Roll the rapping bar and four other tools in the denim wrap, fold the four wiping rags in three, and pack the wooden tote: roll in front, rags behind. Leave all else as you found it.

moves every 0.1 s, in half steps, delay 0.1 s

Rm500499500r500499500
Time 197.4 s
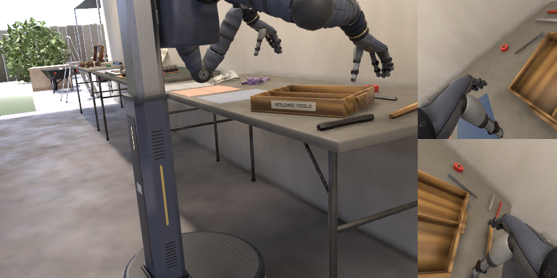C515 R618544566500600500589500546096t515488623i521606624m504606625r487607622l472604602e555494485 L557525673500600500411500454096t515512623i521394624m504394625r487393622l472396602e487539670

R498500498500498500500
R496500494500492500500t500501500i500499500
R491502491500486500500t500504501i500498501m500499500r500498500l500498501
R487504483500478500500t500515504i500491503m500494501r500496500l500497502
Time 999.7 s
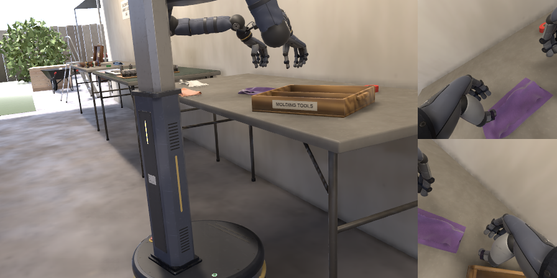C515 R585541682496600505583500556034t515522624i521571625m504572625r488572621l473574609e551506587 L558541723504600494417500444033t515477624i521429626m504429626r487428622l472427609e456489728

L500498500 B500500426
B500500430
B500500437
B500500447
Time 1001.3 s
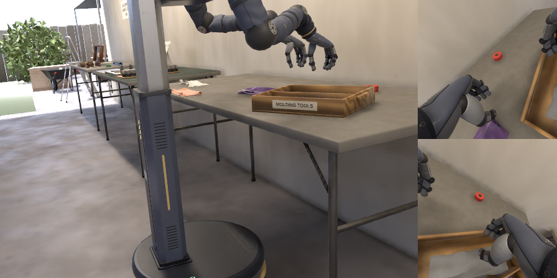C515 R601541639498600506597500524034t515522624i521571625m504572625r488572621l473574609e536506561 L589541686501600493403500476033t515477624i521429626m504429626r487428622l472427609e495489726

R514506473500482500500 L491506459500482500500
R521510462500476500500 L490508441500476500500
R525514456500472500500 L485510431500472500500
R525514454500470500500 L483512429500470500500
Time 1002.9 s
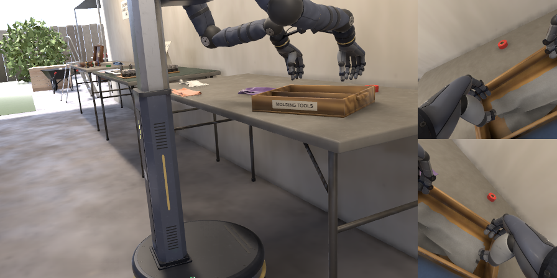C515 R616549612495600505565500576034t515522624i521571625m504572625r488572621l473574609e549490534 L579548645506600495436500424033t515477624i521429626m504429626r487428622l472427609e501506683

R498508500l500499500 L498508498i500501500r500501500
R498518498t501505500i500498500m500498500r500497500l500497500 L498520494m500501500r500503500l500502500
R494534496t500503500i500497500m500497500 L497536490t501495499i500503499m500502499e500500494
R492548497t501504500i500498500m500498500r500496500l500496500 L497546486t500497500i500504500m500504500r500504500l500503500
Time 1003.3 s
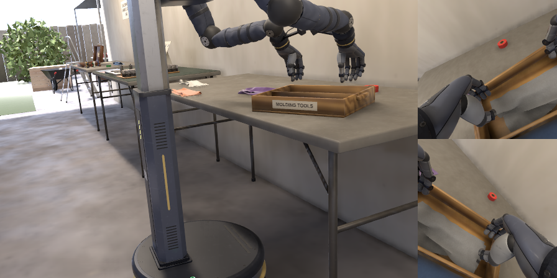C515 R616551612495600505565500576033t515523624i521571625m504571625r488571621l473573609e549491534 L579550644506600495436500423033t515477624i521429626m504429626r487429622l472427609e500506682

R492554497t500501500i500497500m500497500 L499552486t500497500i500502500m500501500l500503500
R494552494502498500500t500503500i500499500m500499500 L497554486500500498500t500493499i500504500m500502500
R494546496t501508498i500496499m500497499 L497548492t500500501i500501500e508498495
R496540498t500502500i500499500m500499500 L500540496t500495499i500504499m500503499e516492505
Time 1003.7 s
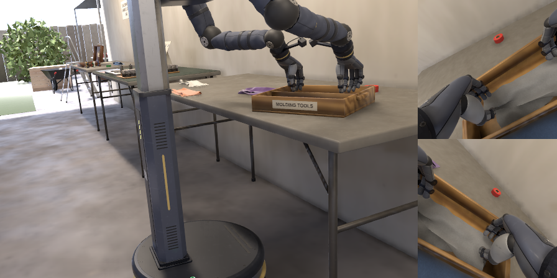C515 R614561611495600505564499577026t515527624i521568625m504568625r488567621l473569609e547493536 L579561641506600495436500423025t515473624i521433625m504432625r487433622l472431609e500506679

R498532502t500506498i500496499m500497499 L502532500t500502500i500499500m499500500e519492507
R500526502t499498500i500501500m500500501 L500526498t500501500i500499500m500501500e514494503
R502516500t500496501 L500516498m500500501e512494503
R502508500i500502501 L500510498e510494503
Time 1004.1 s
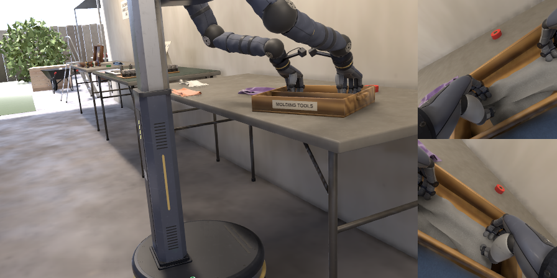C515 R614569611495600505564499577018t515532623i521565624m504566625r488567621l473569609e546495539 L579569641506600496436501423023t515471624i521434625m504434625r487433622l472431609e503505680

R500504500i500502501m500499500r500497500l500497500
Rt500503499i500498500m500498499r500494500l500494500
Rt500507499i500496499m500497499 Lm500499501
Rt500505499i500497499
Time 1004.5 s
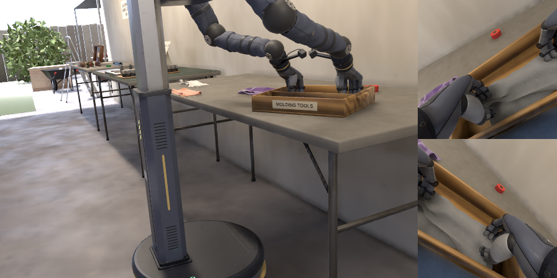C515 R614569611495600506564499577022t515529624i521567625m504565625r488564621l472566609e547495539 L579569641507600496436501423023t515473624i521434625m504434625r487433622l472431609e505504681

Rt500501500m500499500 Lm500498501
R502502502i500501500r500499500l500499500 L500504502
R504502506t500497501 L504504506
R509502509i500501501 L509506511i500500501m500498502
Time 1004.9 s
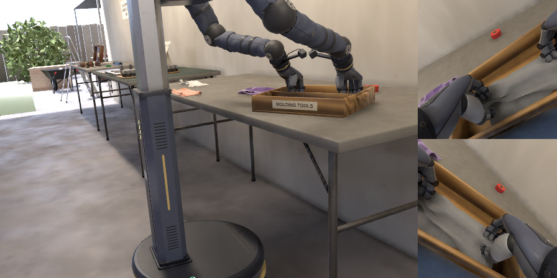C515 R614570611495600505564499577016t515533623i521564624m504563625r488561621l473563609e547495539 L579569641507600496436501423023t515473624i521434625m504434625r487433622l472431609e505504681

R513502515r500499500 L513506517
R515502519l500499500 L516504521m500496502
R518502521r500499500 L516506523i501499500m500495502
R517502519l500499500 L514506521
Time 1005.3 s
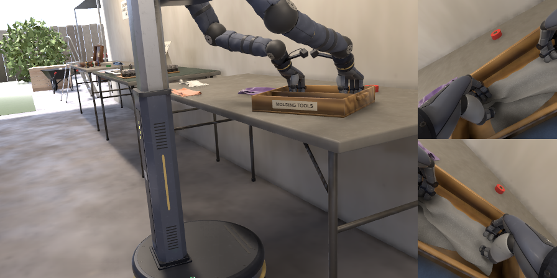C515 R616569613495600506564499577019t515530624i521565625m504563625r488560621l473562609e548495543 L581569643507600496436501424022t515473624i521435626m504436625r487433622l472431609e506503682

R515502517 L511506519m500494502
R513502511 L509506517i500498500
R509502507 L507506514m500493503
R504502504 Lm500493503
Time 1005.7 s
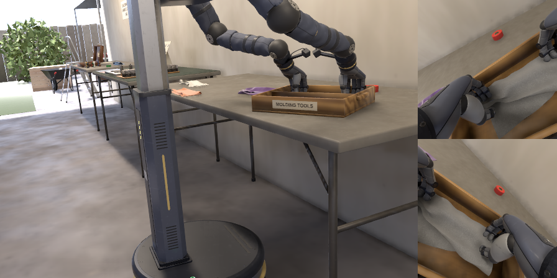C515 R619569617495600505564499577019t515530624i521565625m504563625r488559621l473561609e551495547 L584569646507600496436501424023t515473624i522434625m504436624r487433622l472431609e506503683

L502506506
Lm500493503
L500506504m500493503
Li499499501m500492503
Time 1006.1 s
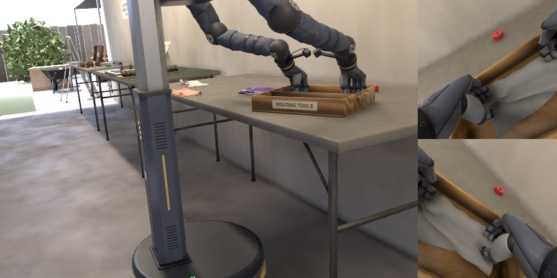C515 R619569617495600505564499577019t515530624i521565625m504563625r488559621l473561609e551495547 L584569647507600496436501423024t515473624i521433625m504435625r487433622l472431609e507503683

R502500502 L500504504m499492503
R502496500m500500501 L500500504
R502486498500502500500t500499500r500501500l500501500 L500494504
R500478494m500501500r500504500l500504500 L500484502t500501500i500499499m500494502r500499500l500499500
R495470490t500496500i500503500m500505500r500509500l500508500 L498474502t500502500r500498500
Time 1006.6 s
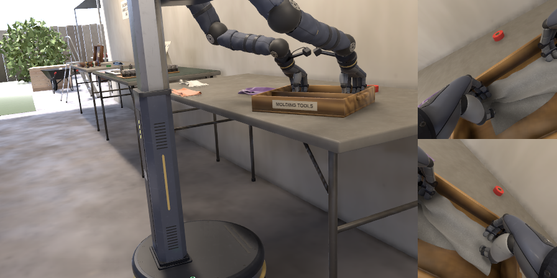C515 R620568617495600505565499576020t515530624i521565625m504563625r488560621l473562609e551495546 L584568647507600496436501423027t515473624i520433626m504429627r487433622l472431609e507503684

R491468483t500498500i500501500m500503500r500506500l500506500 L494468504m500498499
R486470475t500495500i500505500m500506500r500508500l500508500 L492466505t500504500i500498500m500501498r500497500l500497500
R484472475t500498500i500501500m500501500r500502500l500503500 L490466505t500502500m500504498r500498500e501496518
R489478481t500496500i500504500m500504500r500504500l500505500 L492472505t500503500i500497500m500502498r500497500l500497500
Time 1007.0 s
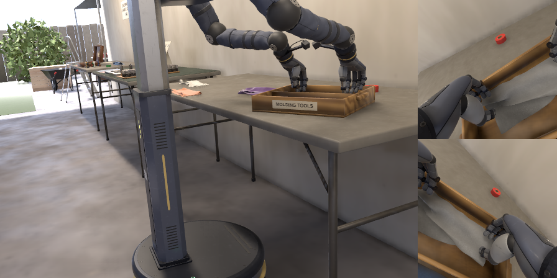C515 R617561613495600505565499576028t515526624i521568625m504568625r488569621l473571609e549493540 L583561648506600495436501423032t515476624i521431625m504427626r487430622l472429609e506503686

R493484486 L496482504m500501499
R495492492l500502500 L498492502
hold
hold
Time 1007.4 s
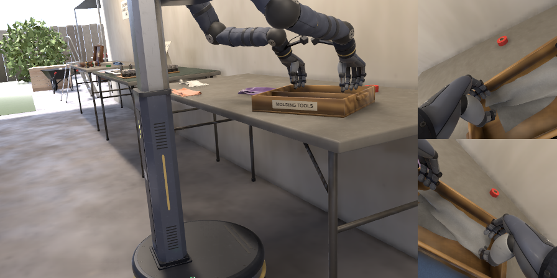C515 R616558610495600505565499576033t515523624i521571625m504571625r488572621l473574609e548492535 L582558649506600495436501423034t515477624i521428625m504429625r487428622l472427609e506502689

hold
R498504498t500501500i500499500m500499500r500499500l500499500 L498504498502500500500t501499500r500502500l500501500
R494510494t501506499i500496499m500498499r500496500l500495500 L496512498504500498500t501494500i500503500m500501500r500505500l500504500
R489520489t500501500i500499500m500499500 L494522496506502496500t500497500m500503500r500504500l500503500
R487526487t500505500i500497500m500499500r500496500l500495500 L494530496508502495500t500496500i500505500m500505500r500504500l500504500
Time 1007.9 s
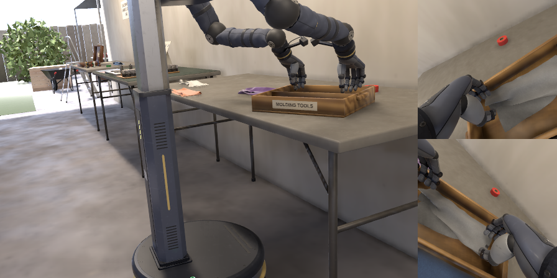C515 R615560609495600505565499576029t515526624i521569625m504570625r488569621l473571609e548492535 L582560649507600497436503424030t515475624i521430625m504429625r487431622l472429609e506502688

R489530489498498500500t500500501m500498501l500498500 L496532498506500498500i500504500
R495530492i500499500m500499500 L498530498504500498500t500497500i500502500m501500500
R498526496t500507498i500496499m500497499 L500528498502500498500t500499500i500501500m500501500
R498522500t500502500i500499500m500499500 L500524500t500496499i500503499m500502500r500505500l501505500
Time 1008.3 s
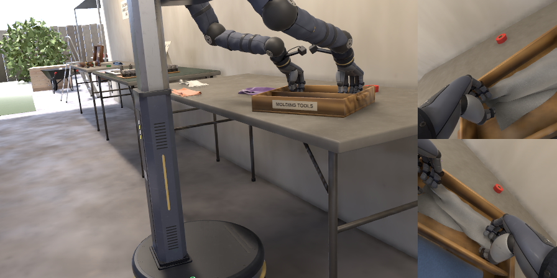C515 R613566607495600505564500577026t515527624i521568625m504569625r488566621l473568609e546493535 L581566648509600501435507424023t515472624i521434625m504433625r487434622l472432609e505503686

R498518500t500507498i500496499m500497499 L500518500t499500500i500501500m500502500r500500499l501500500
R500512500t501511497i500494499m500496499r500497500l500497500 L498512500t500496499i500502500r500504500l500504500
Rt501513496i500492498m500495499r500495500l500495500 Lt500502501i501498501r500498500l500498500
Rt501508498i500495499 Lr500498500
